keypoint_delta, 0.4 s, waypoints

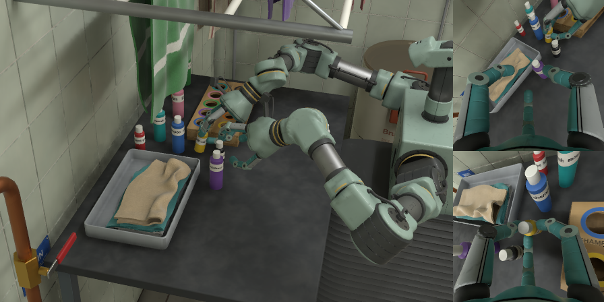R -30 956 1440, -71 65 -26, 36 66 66, 24, tips 0 -19 146, 20 12 147, -15 8 145. L 41 856 1248, -63 57 53, 64 0 77, 54, tips 0 35 147, 30 -17 146, -30 -18 147. Base. Camera 1027, 2 57 82, 100 -3 0

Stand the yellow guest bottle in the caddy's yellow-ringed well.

R503467501507524535505503511t500504499i493494497m503501500 L500500500503500504497500497t500499500i500500500m500500500 B500500500
